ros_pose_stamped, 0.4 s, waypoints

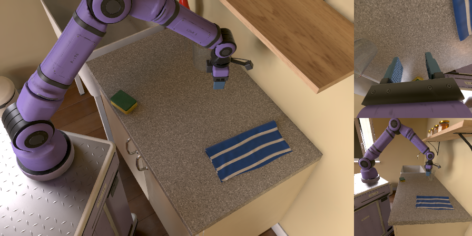R 634 -594 181, 3 1 -100, -96 -29 -4, 54. Camera -277 -677 1239, 55 14 -82, 24 -97 -1
pose: {position: {x: 0.6343, y: -0.5944, z: 0.1811}, orientation: {x: -0.802, y: 0.597, z: -0.010, w: 0.015}}
gripper: {position: 0.0543}

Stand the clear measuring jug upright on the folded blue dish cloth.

pose: {position: {x: 0.7749, y: -0.5506, z: 0.1848}, orientation: {x: -0.846, y: 0.532, z: -0.013, w: 0.024}}
